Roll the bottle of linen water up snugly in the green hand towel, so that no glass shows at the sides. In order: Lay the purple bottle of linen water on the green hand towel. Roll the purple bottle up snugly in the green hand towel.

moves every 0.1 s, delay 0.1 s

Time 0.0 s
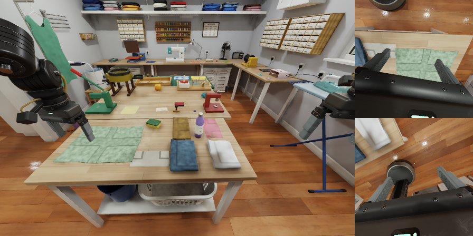C535 R605565307500600500598500482110e627496249 L410580326500600500402500518110e379492273

hold
B500500502
B500500508
B500500517
B500500526
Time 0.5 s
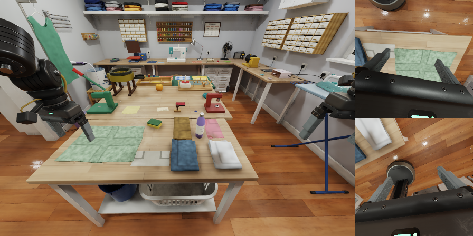C535 R605565307500600500598500482110e627496248 L410580326500600500402500518110e379492274

L498500500 B500500534
B500500541
R499500501 L499500499 B500500548
B500500555
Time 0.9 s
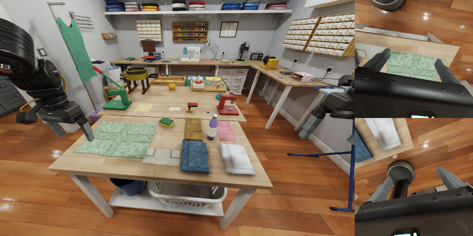C535 R605565307500600500598500482110e627496246 L410580326500600500402500518110e380492275

B500500560
R499499500 B500500565
B500500571
L499500499 B500500576
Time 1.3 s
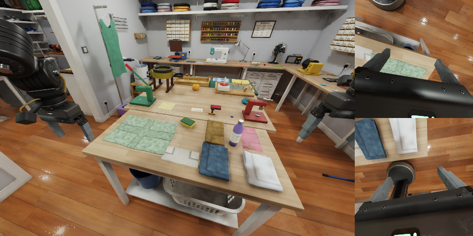C535 R605565307500600500598500482110e627496245 L410580326500600500402500518110e380492276

R499500500 B500500578
B500500580
B500500582
B500500582
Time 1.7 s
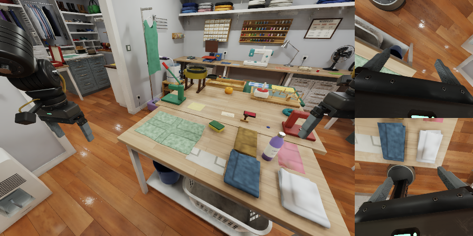C535 R605565307500600500598500482110e626496249 L410580326500600500402500518110e378492273

B500500581
B500500580
B500500578
B500500574
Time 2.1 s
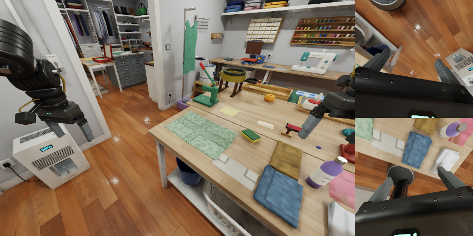C535 R605565307500600500598500482110e627496245 L410580326500600500402500518110e380492276

B500500571
B500500566
B500500561
R501500499 B500500556
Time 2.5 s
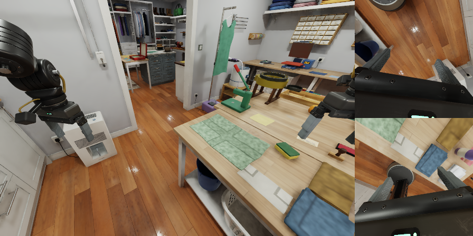C535 R605565307500600500598500482110e627496246 L410580326500600500402500518110e380492275

L501500500 B500500548
B500500541
B500500534
R501500499 B500500526
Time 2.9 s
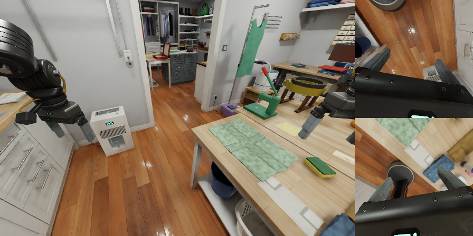C535 R605565307500600500598500482110e627496247 L410580326500600500402500518110e379492274

L501499500 B500500518
R501500499 L502499501 B500500509
B500500500
L501500500 B502500492
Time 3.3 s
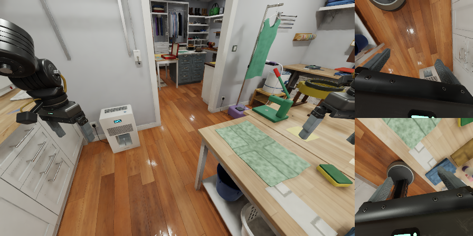C535 R605565307500600500598500482110e627496249 L411580326500600500402500518110e379492273

B505500482
B507500472
R502501500 L501500502 B509500464
B511500456
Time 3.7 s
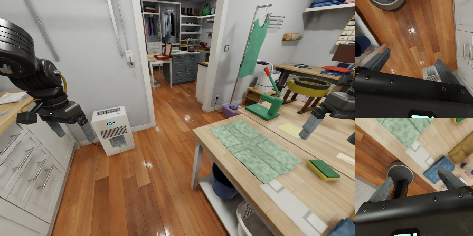C535 R605565307500600500598500482110e626496250 L411580326500600500402500518110e378492271

B512499449
L501500500 B514499442
B516499436
R501500500 L501500501 B518499431
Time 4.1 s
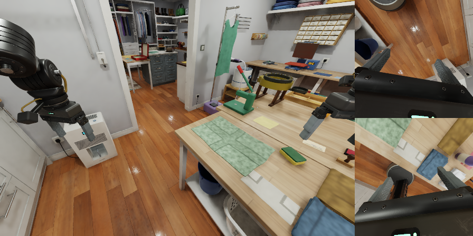C535 R605565307500600500598500482110e626496251 L411580326500600500402500518110e377492270

B518499427
B519499423
L501499499 B520498421
L501499499 B521498418
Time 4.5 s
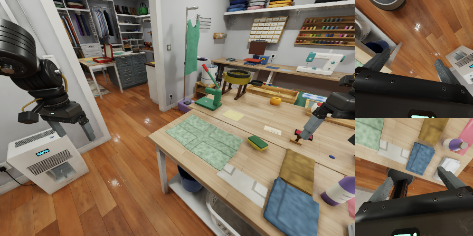C535 R605565306500600500598500482110e626496251 L411580326500600500402500518110e377492269

B520498421
B520498421
B519498424
B519499426
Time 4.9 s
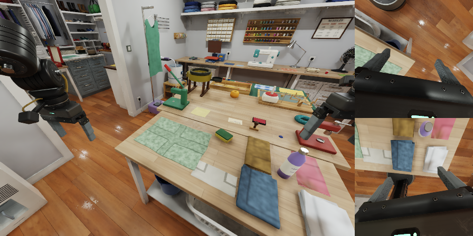C535 R605565306500600500598500482110e626496251 L411580326500600500402500518110e377492269

B518499429
B517499434
B515499438
B514499445
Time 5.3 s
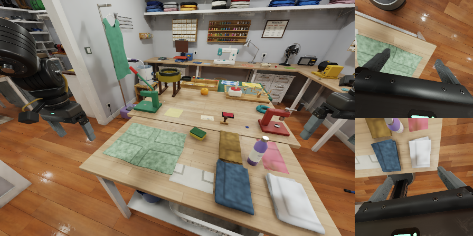C535 R605565306500600500598500482110e626496250 L411580326500600500402500518110e377492270

L499499498 B512499454
R499499499 B509499462
R498499500 B507499469
B506499478
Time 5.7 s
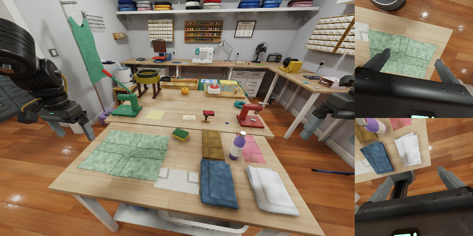C535 R605565307500600500598500482110e627496248 L411580326500600500402500518110e379492273

L499500499 B504499487
R499500501
hold
R499499499
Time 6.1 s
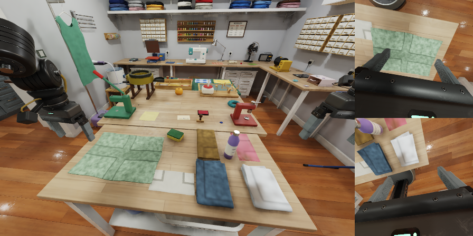C535 R605565307500600500598500482110e627496248 L410580326500600500402500518110e379492273

L499500499
hold
hold
hold
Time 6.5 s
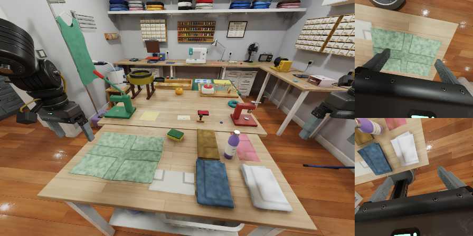C535 R605565307500600500598500482110e627496249 L410580326500600500402500518110e378492273

L500500500
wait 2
B500500500
L500500500500501499500
L500500502501502498500
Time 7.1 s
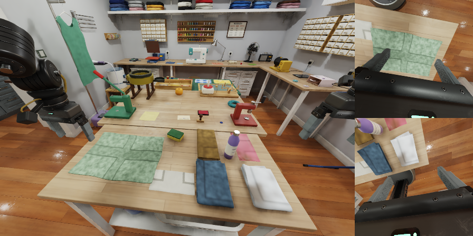C535 R605565307500600500598500482110e627496248 L410580326500600500402500518110e379492273

L499500504503504496500
L499500505505507494500
L500500507506509493500
L500499509508511491500e482513488
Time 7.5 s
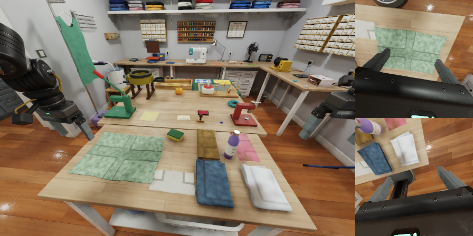C535 R605565307500600500598500482110e627496248 L410580328507600505404506526110e374495271

L501498511510513490500e478516485
L502498513513514489500e475522485
L504497515515516488500e473528485
L505496517517518488500e472533486
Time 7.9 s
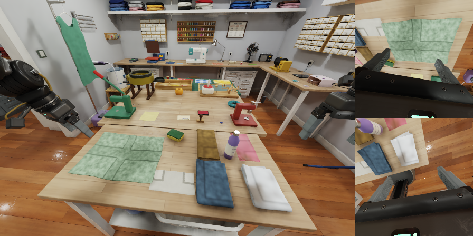C535 R605565307500600500598500482110e627496249 L411579333525595518413514547110e365502266

L506494520521519488500e472538486
L508492522524519488500e472544488
L511489523527519488500e474549491
L514486524530519488500e477554494
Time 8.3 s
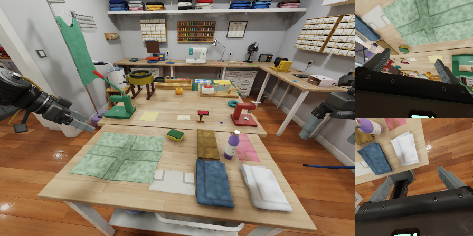C535 R605565307500600500598500482110e627496249 L415576342550579536433509574110e353518260

L516484526532518489500e481557499
L518482526534516490500e486560505
L520481526535513490500
L524482527535511489500
